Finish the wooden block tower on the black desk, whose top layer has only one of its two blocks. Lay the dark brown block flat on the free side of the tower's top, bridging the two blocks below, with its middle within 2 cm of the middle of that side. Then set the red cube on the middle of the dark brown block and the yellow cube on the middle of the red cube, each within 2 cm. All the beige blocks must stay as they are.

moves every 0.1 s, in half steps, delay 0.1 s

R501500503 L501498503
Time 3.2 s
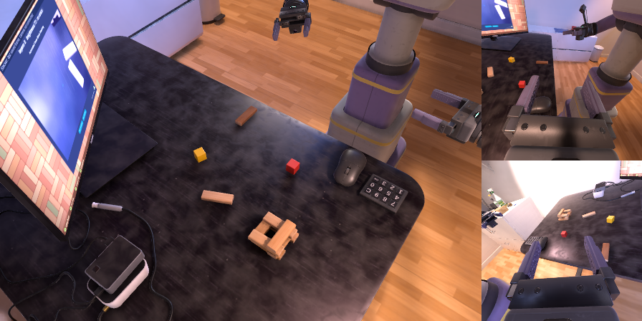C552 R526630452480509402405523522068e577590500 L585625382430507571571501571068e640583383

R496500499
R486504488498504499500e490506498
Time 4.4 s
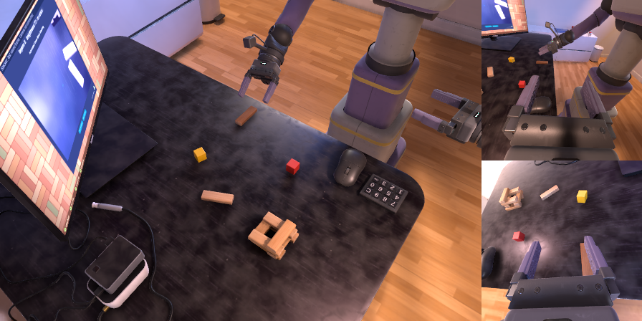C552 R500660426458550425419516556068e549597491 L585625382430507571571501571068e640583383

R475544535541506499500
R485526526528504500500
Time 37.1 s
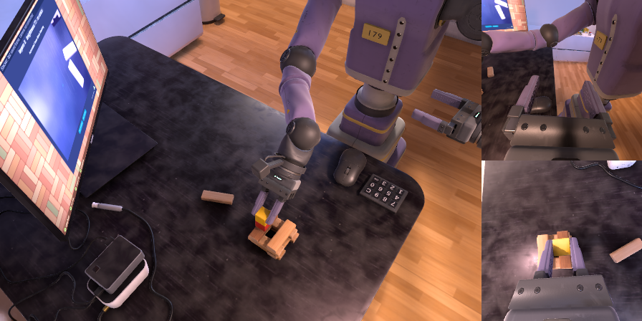C552 R504660338456567441420500560025e528629422 L585625382430507571571500571068e662597376

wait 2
R500496504500500500518
hold
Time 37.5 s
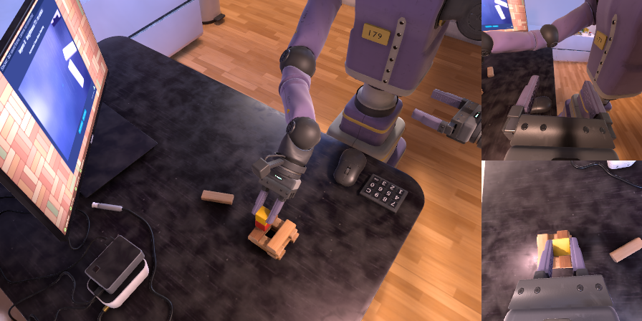C552 R504660338456567441420500560025e528629423 L585625382430507571571500571068e662597376

hold
hold
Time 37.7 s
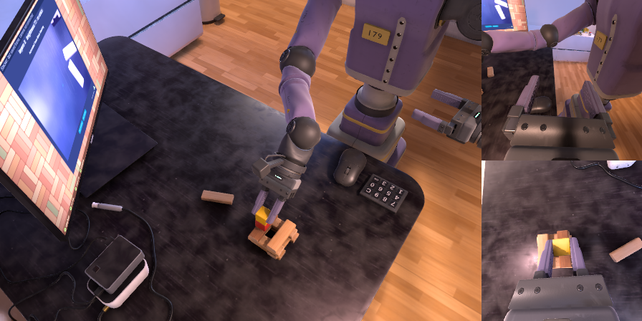C552 R504660338456567441420500560032e528629423 L585625382430507571571500571068e662597376

hold
hold
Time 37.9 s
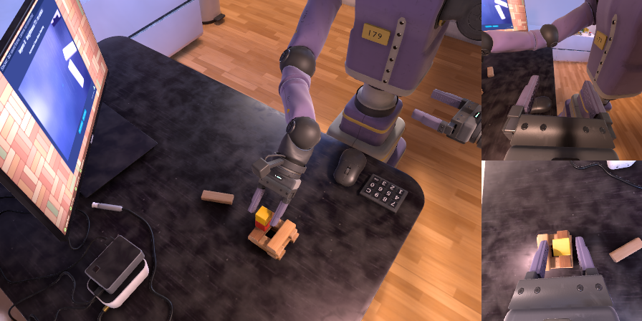C552 R504660338455567441420500560043e528629423 L585625382430507571571500571068e662597376

R501492507
R506480513
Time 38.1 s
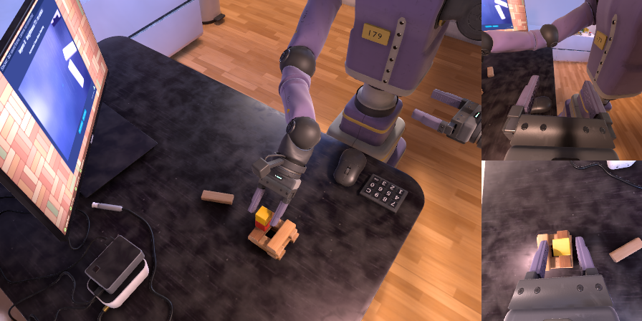C552 R504660338455567441420500560043e528629423 L585625382430507571571500571068e662597376

R513466520
R518454529
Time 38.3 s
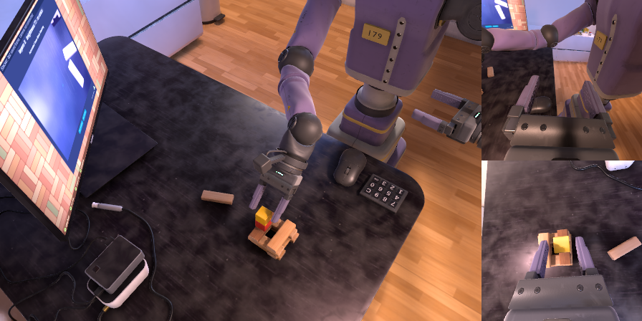C552 R505657340455567441420500560043e527630424 L585625382430507571571500571068e662597376

R524444536500500500526
R529438540e494508510
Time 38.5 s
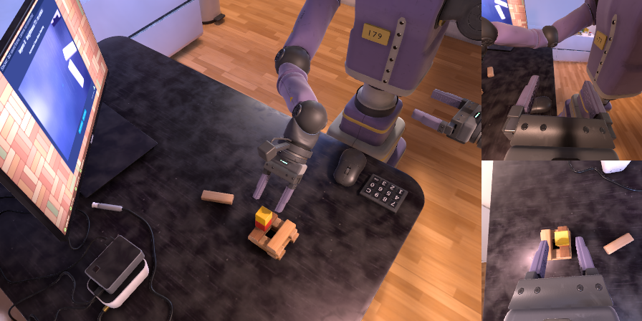C552 R507651343455567441420500560043e525631426 L585625382430507571571500571068e662597376

R528442542
R527452539
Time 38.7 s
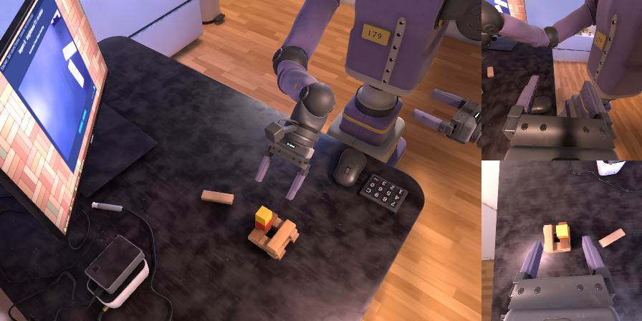C552 R511645347455567441420500560068e524632428 L585625382430507571571500570068e662597376

R522466531
R514482523
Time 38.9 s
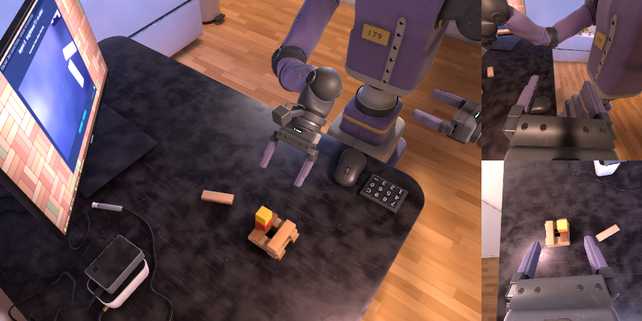C552 R513640351455567441420500560068e523633429 L585625382430507571571500570068e662597376

R509494515
R505498509
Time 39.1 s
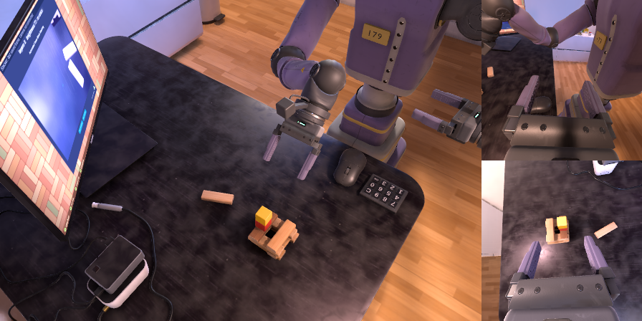C552 R515639353455567441420500560068e523633429 L585625382430507571571500571068e662597376

hold
hold
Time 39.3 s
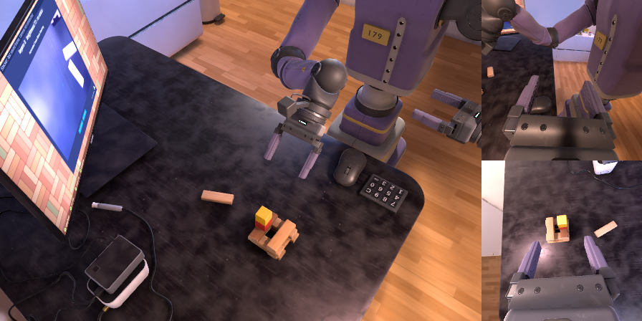C552 R515639353455567441420500560068e523633429 L585625382430507571571500571068e662597376

hold
hold
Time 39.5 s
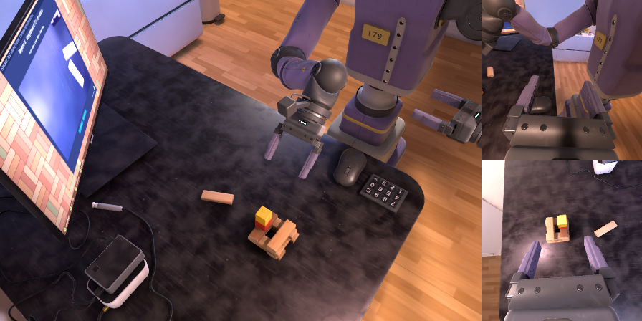C552 R515639353455567441420500560068e523633429 L585625382430507571571500571068e662597376

hold
hold
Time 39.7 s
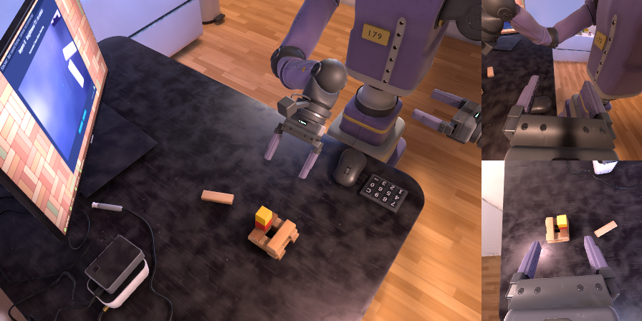C552 R515639353455567441420500560068e523633429 L585625382430507571571500571068e662597376

hold
hold
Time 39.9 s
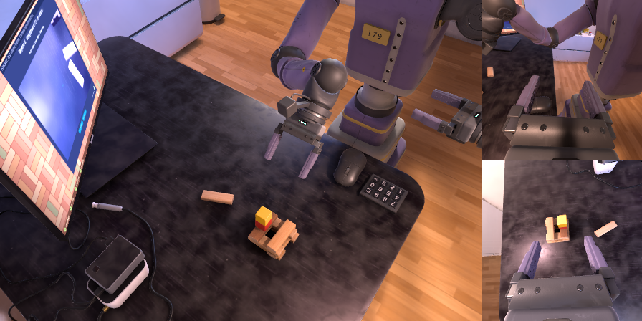C552 R515639353455567441420500560068e523633429 L585625382430507571571500571068e662597376

done
